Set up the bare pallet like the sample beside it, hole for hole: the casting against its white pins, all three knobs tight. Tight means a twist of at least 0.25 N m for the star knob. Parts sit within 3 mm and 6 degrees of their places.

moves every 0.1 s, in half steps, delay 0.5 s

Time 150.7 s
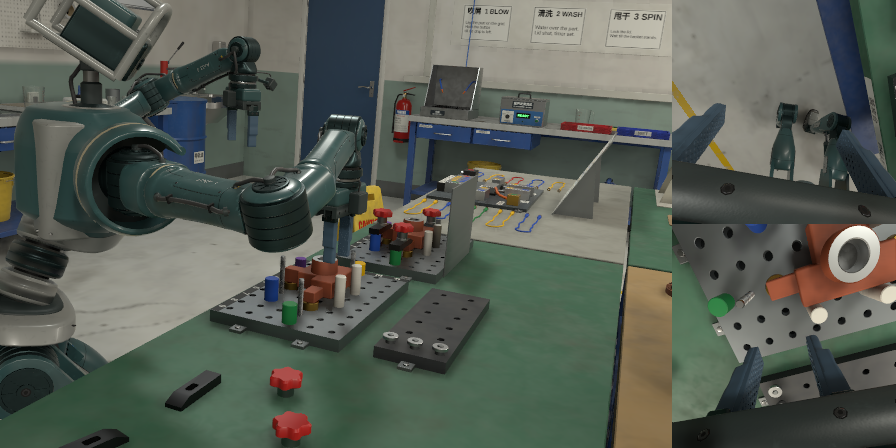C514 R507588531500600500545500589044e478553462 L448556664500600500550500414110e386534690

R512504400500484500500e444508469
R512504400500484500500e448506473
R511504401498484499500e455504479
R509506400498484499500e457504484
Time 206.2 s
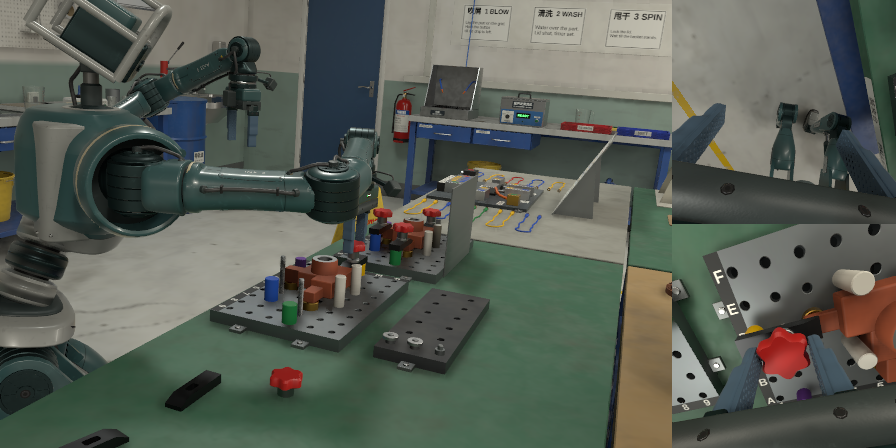C514 R517597588500600500438500421047e502554515 L448556664500600500550500414110e386534690

R500500500500608500500e500498500
R500500500500608500500e500498500
R500500500500610500500e499496502
R500500500500610500500
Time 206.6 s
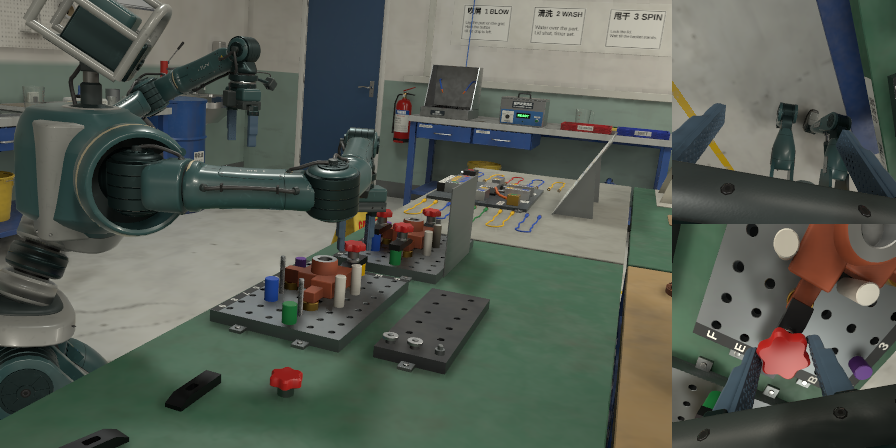C514 R517597588500600500400500491047e502553515 L448556664500600500550500414110e386534690

R500500500500608500500
R500500500500608500500
R500500500500608500500
R500500500500608500500
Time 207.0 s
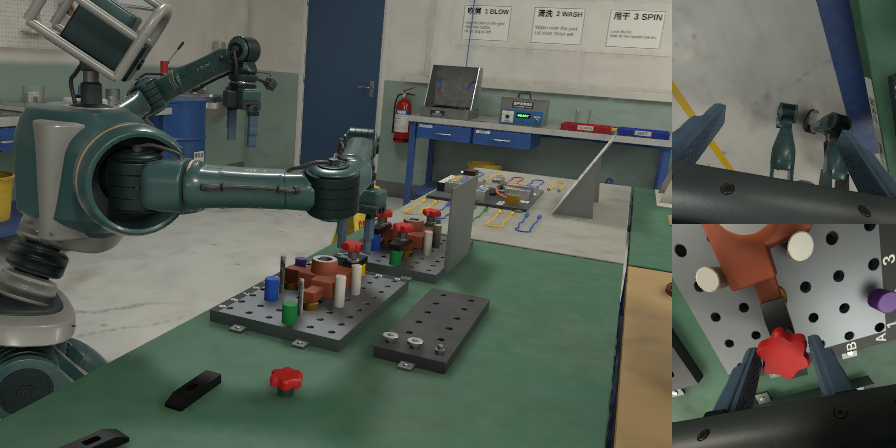C514 R517597588500600500425500566047e502553515 L448556664500600500550500414110e386534690

R500500500500610500500
R501500498500610500500
R501500498500604500500
R500500500500582500500
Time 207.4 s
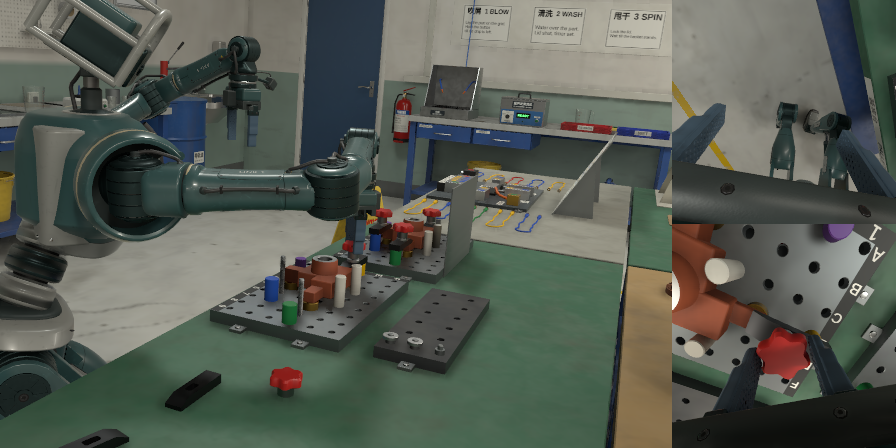C514 R517597588500600500495500600047e502553515 L448556664500600500550500414110e386535689

R500500500500558500500
R500500500500530500500
hold
hold
